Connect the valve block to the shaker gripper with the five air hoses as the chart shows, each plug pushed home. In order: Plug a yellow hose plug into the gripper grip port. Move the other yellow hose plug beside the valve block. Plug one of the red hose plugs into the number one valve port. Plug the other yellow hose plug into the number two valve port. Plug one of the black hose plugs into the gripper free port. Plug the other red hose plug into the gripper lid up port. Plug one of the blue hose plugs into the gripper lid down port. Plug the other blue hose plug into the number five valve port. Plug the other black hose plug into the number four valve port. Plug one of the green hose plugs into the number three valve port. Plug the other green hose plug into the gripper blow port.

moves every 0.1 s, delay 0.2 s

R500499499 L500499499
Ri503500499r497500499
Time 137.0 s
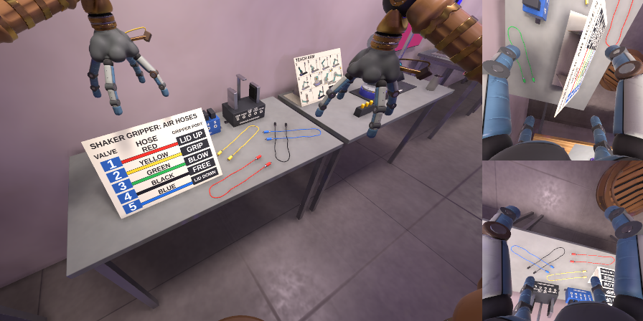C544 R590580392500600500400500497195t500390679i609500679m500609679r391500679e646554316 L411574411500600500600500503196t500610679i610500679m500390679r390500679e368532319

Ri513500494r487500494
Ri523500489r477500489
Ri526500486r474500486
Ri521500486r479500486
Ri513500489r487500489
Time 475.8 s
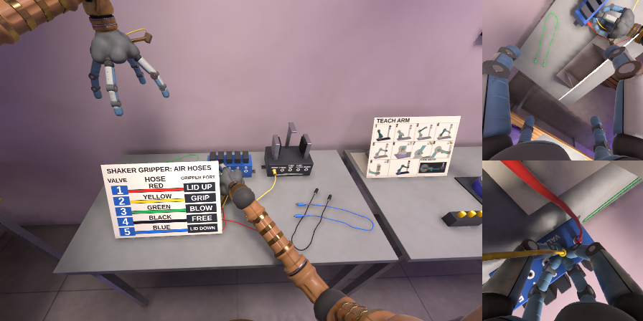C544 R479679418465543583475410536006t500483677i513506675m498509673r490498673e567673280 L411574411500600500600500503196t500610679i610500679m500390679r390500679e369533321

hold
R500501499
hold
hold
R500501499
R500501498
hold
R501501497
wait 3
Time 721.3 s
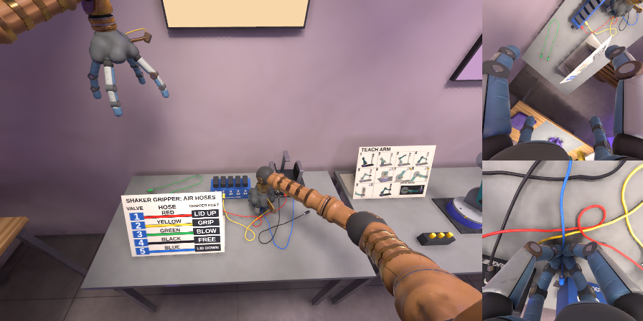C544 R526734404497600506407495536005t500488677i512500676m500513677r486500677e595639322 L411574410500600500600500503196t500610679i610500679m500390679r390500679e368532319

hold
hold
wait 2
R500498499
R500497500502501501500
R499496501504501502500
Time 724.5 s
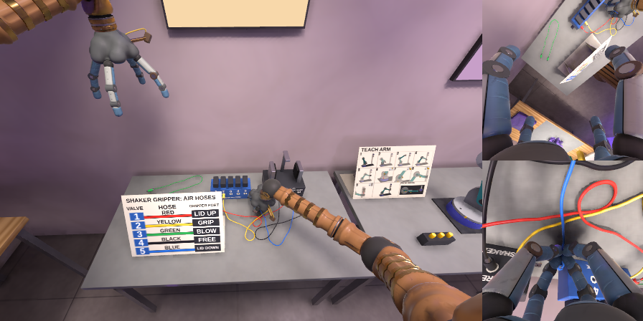C544 R524731409486592536410472534005t500488677i512500676m500512677r486500677e604649306 L411574410500600500600500503196t500610679i610500679m500390679r390500679e368532319

R503493484496504499500
R501492485496507499500
R499491484496509499500
R498492482495509499500
R496494483496509498500
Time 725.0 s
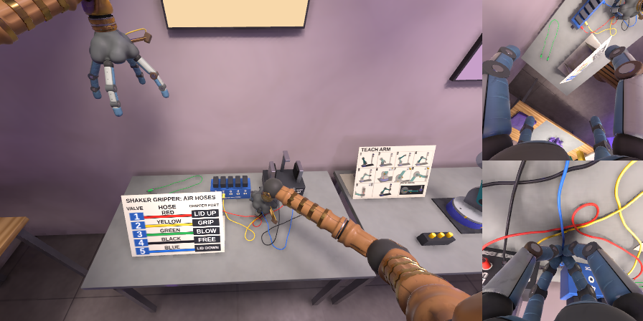C544 R526726401490595531412477541005t500488677i512500676m500512677r486500677e607649305 L411574410500600500600500503196t500610679i610500679m500390679r390500679e368532319

R494496485497510499500
R491499487497511500500
R491500489497511499500
R489501489498511499500
R488501489499511500500
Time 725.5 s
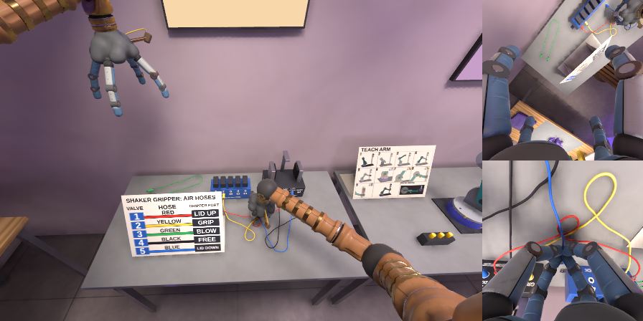C544 R523724392496597525421481559005t500488677i512500676m500512677r486500677e603652303 L411574410500600500600500503196t500610679i610500679m500390679r390500679e368532319

R488502489499510500500
R487502490498510500500e485503505
R488503492498510500500
R489504493498510500500
R490508494498508500500
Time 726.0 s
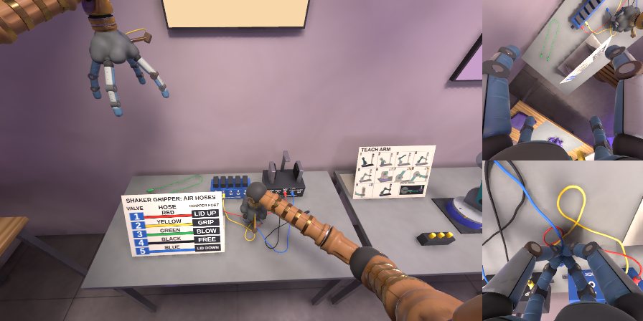C544 R516725387502598522436485576005t500488677i512500676m500512677r486500677e593656303 L411574410500600500600500503196t500610679i610500679m500390679r390500679e369532319

R491510494498505500500
R493509495499504500500
R495506496499503501500
R499503497
hold
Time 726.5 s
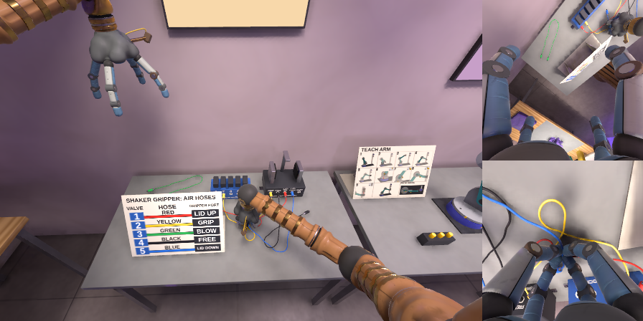C544 R511730384505598518446488583005t500488677i512500676m500512677r486500677e588657304 L411574410500600500600500503196t500610679i610500679m500390679r390500679e369532319

hold
hold
R501501499
R501502499
R500503499
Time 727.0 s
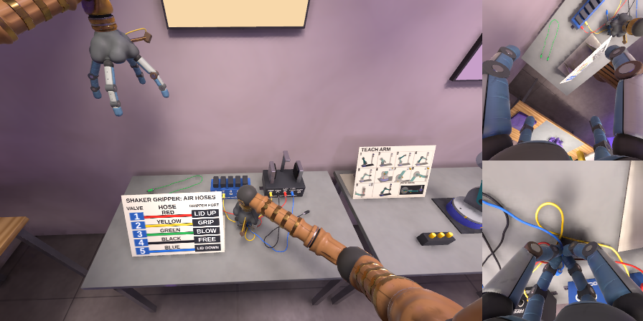C544 R511731384504598517447488584005t500488677i512500676m500512677r486500677e587658303 L411574410500600500600500503196t500610679i610500679m500390679r390500679e369532319

R500502498
R501501498
hold
hold
hold
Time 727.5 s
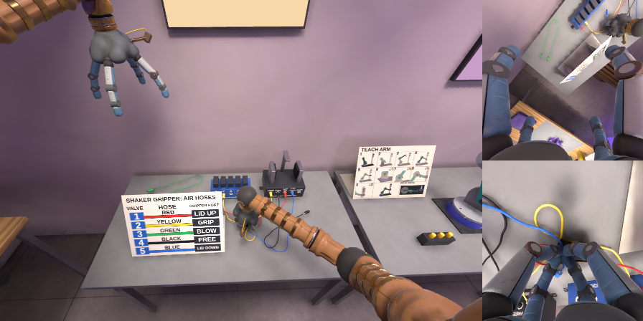C544 R510732383504598517447488584005t500488677i512500676m500512677r486500677e587658303 L411574410500600500600500503196t500610679i610500679m500390679r390500679e369532319

R501495500t500505497i491500495m500490494r510500494
R501491500t500499499i498500498m500498498r503500497
R502489502503501499500t500493501i506500502m500506501r495500501
R503488504505502499500t500491502i509500503m500509502r492501502
R503489507506502499500t500492502i509500503m499510503r491501503e503496504
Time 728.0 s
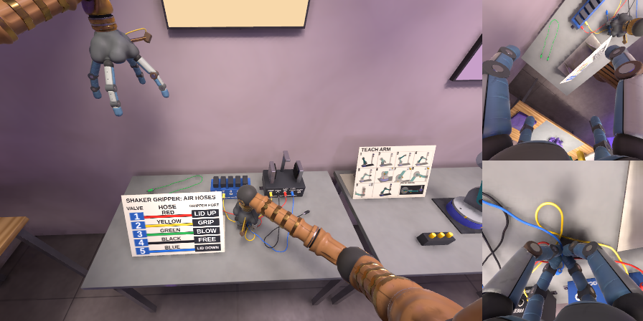C544 R511730384504598518447487584006t500487677i513500676m500513677r486499677e587658303 L411574410500600500600500503196t500610679i610500679m500390679r390500679e369532319

R504489510508502498500i506500501m500506501r495501501
R506490513509502498500t500499500i502500500m500502500r499500500
R507492514508502498500
R506495513508503498500t500501500m500499500
R505499512508503498500
